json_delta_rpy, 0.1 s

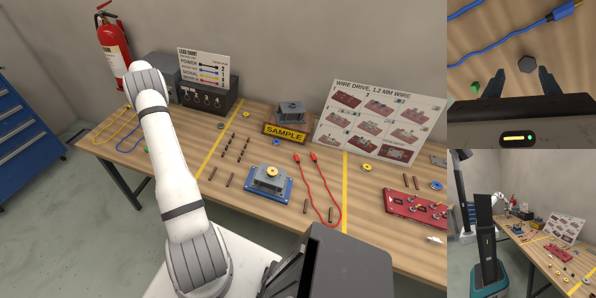R 593 -465 85, 0 -1 -100, -26 -96 1, 58. Base. Head -64 48. Camera -41 79 720, 29 -60 -75, -90 -44 0

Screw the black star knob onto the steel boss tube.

{"arm": {"position": {"x": 0.3, "y": -0.4, "z": -7.8}}}
